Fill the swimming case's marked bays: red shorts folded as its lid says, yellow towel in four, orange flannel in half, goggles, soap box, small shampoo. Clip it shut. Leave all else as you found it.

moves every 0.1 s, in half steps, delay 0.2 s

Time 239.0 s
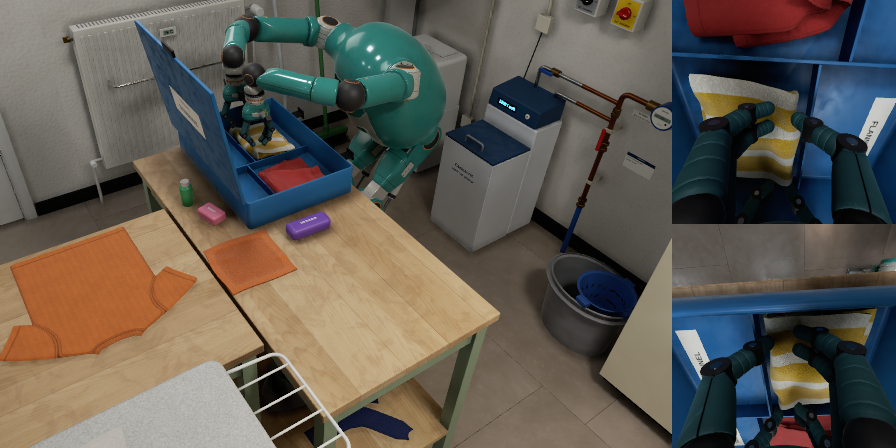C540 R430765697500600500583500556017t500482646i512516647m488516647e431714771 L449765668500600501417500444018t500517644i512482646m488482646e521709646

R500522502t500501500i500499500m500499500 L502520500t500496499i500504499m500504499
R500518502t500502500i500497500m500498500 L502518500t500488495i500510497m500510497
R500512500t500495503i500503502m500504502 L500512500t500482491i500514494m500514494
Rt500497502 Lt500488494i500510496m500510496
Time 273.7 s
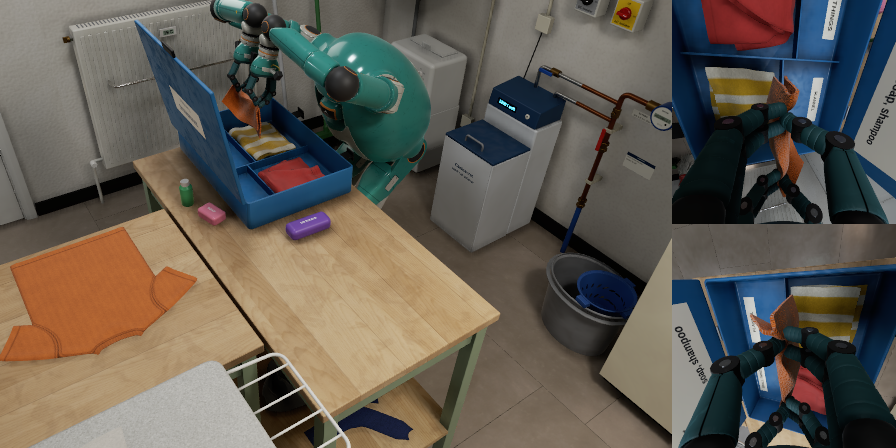C540 R435730692477596485579528554000t500493643i512507644m488506644e414693765 L451729669477596484421472446000t500504642i512495644m488494644e514689625

hold
hold
hold
hold
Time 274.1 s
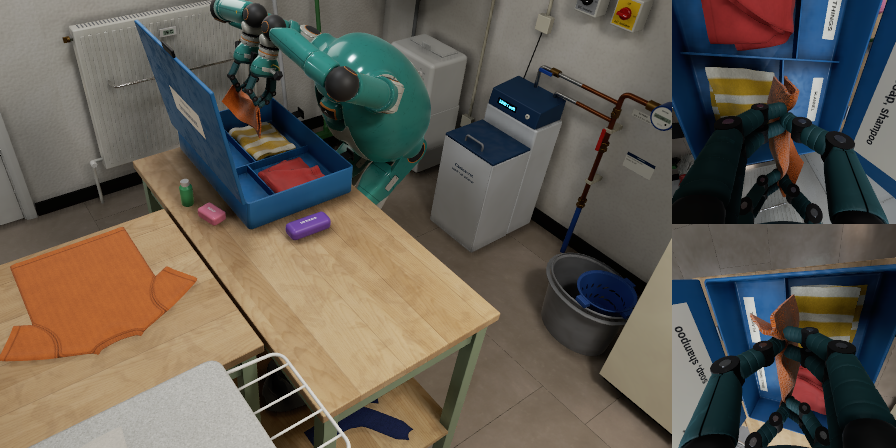C540 R435730692477596485579528554000t500493643i512507644m488506644e414693765 L451729669477596484421472446000t500504642i512495644m488494644e514689625

hold
R484514491498500502500 L486514492498500502500
R469528483495500507500 L470528483495500507500
R464534480495500507500 L464536478495500507500
R466532480496500509500 L464536480495500507500
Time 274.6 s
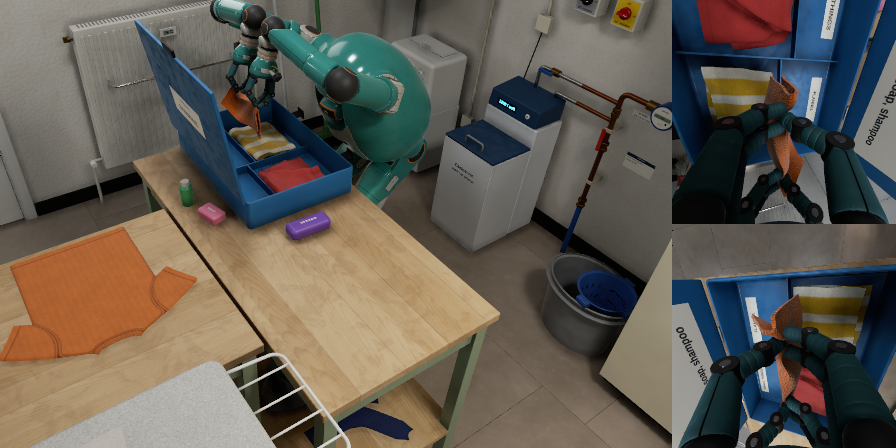C540 R432733691475595483579530554000t500493643i512507644m488506644e413695765 L448732668475595483421470446000t500504642i512495644m488494644e514690625

R467532477494500509500 L464534478494500509500
R465532478493498507500 L462534479494500509500
R465534478495498507500 L464534478495500507500
R464534478496500509500m500481490 L464536480496500509500
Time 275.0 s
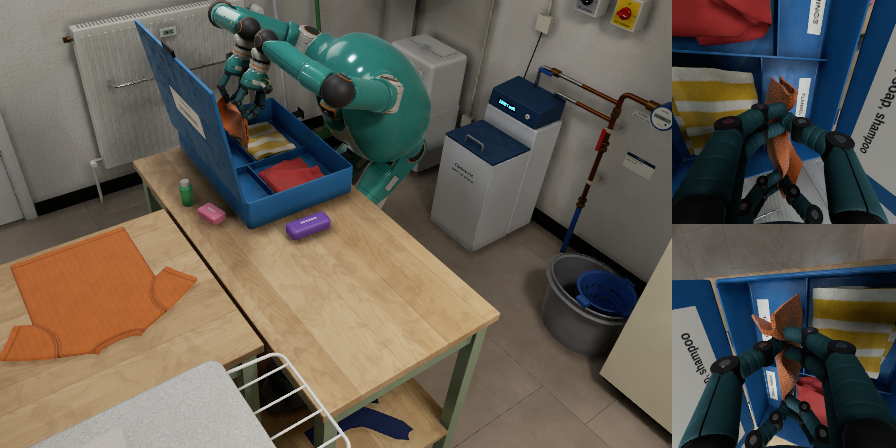C540 R423740685469593479576537553000t500493643i512507644m488506644e411699765 L439740662469593479423463448000t500504642i512495644m488494644e511695624

R463532476494500509500 L465534476494500509500
R463528476492500510500e496512501 L465534474494500509500
R463526476492500512500 L463530474494500511500
R463524474492500512500 L462530472492500512500e493516497
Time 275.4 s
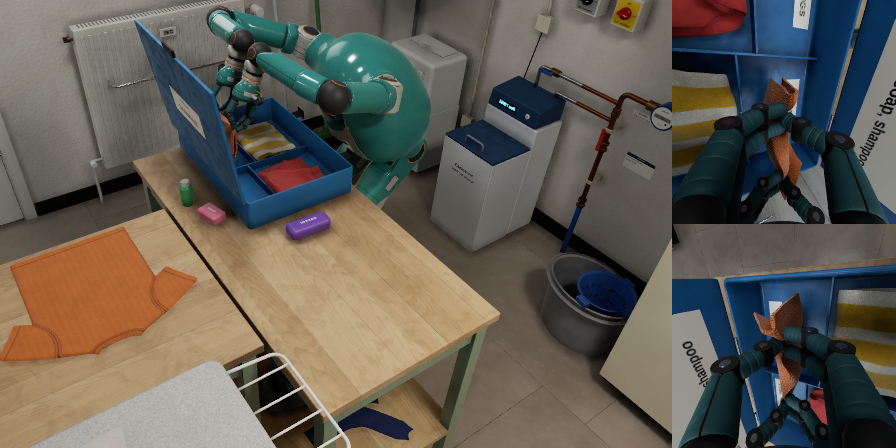C540 R416747681464590476574544551000t500493643i512507644m488506644e410703764 L432747658464590475426457449000t500504642i512495644m488494644e509699623

R465528474492500512500 L464528472492500512500e494512499
R465528476492500510500 L467528474494500511500
R472524483495500507500 L476524480495500507500
R482516489497500505500 L483516487497500505500t500484490i500516492m500513493
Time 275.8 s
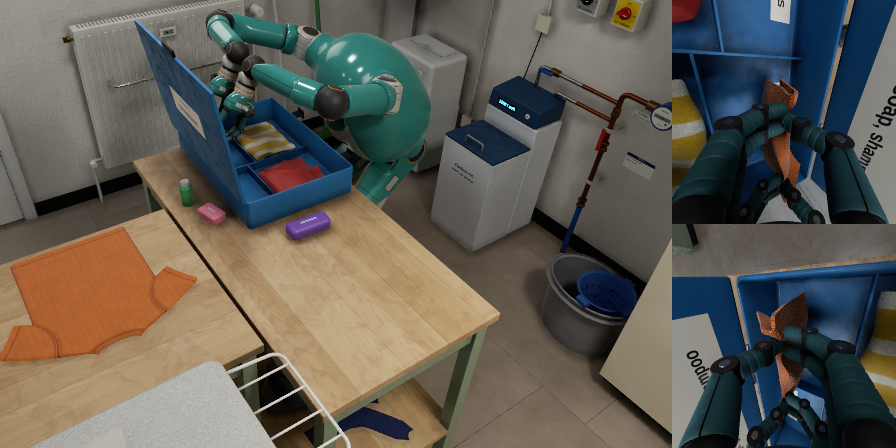C540 R408752675457585471570552549000t500493643i512507644m488506644e409707763 L424753652457586471430448451000t500497638i512499642m488501641e508703622

R486514492 L488512492
R500500500500500500500 L500500500500500500500t500484489i500517491
R507494503 L505494503t500483488m500513493
hold
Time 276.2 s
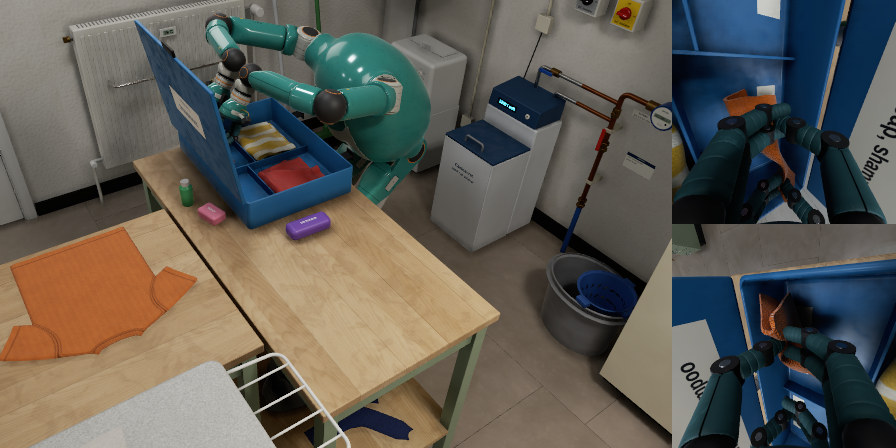C540 R406754674456584470569554548000t500493643i512507644m488506644e409709762 L422755650456585470430447452000t500497639i512499643m488502641e507705622

Li500517491
hold
hold
Li500518490m500513492
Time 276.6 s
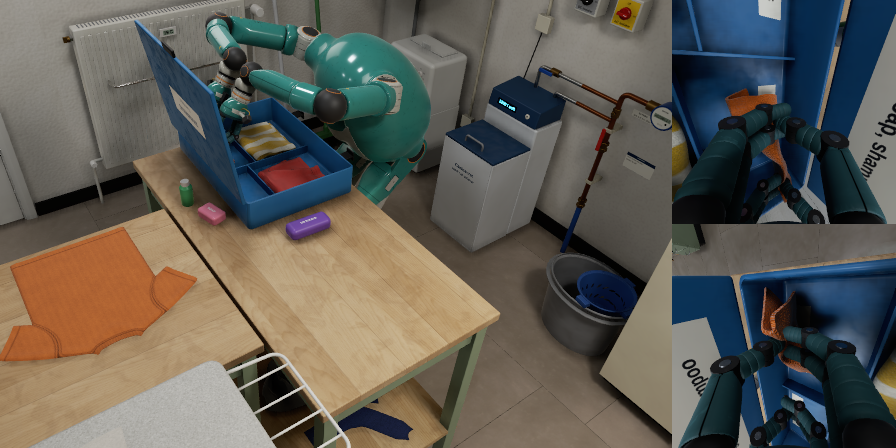C540 R406754674455584470569554548000t500493643i512507644m488506644e409708762 L422755650456585470430447452000t500497639i512499643m488503641e507704622

Lt500482488
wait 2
L507496503m500514492
L513492506t500487491i500513493m500509495
L516488509t500505501i500497500m500494502
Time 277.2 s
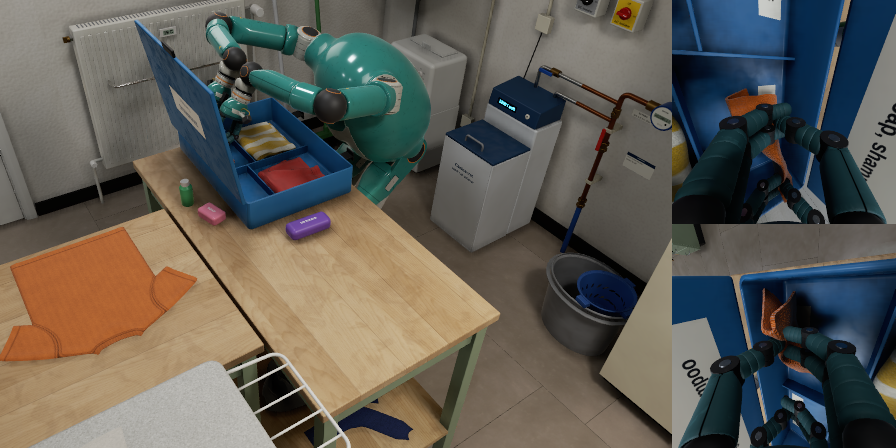C540 R406754674455584470569554548000t500493643i512507644m488506644e409708762 L423755651456585470430447452000t500497640i512500643m488503642e507704622

L518488509t500512505i500492503m500489505
L518488509t500522506i500483503m500479505
L516488509502500500500t500514506i500491503m500488504
L516492511502500498500t500520505i500487502m500482503
